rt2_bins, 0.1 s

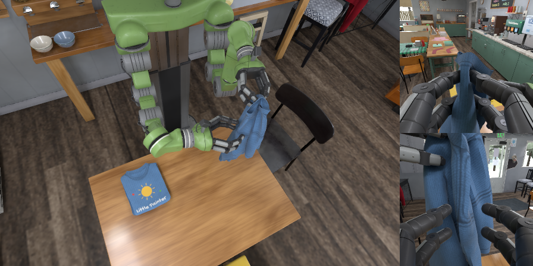R 609 -19 565, 21 97 -9, 98 -21 2, 39, tips 18 -26 147, 18 28 147, -18 28 147, -18 -29 147. L 580 50 662, 93 -29 -21, -29 -96 0, 0, tips 19 8 148, 18 -8 148, -18 -8 148, -18 8 148. Base. Camera 881 -328 1205, -43 27 -86, 43 90 6

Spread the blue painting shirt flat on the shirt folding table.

0 128 131 128 128 128 128 189 128 125 129 128 132 130 128 132 130 128 124 130 128 128 128 128 128 128 255 128 128 128 128 128 128 128 128 128 128 128 128 128 128 128
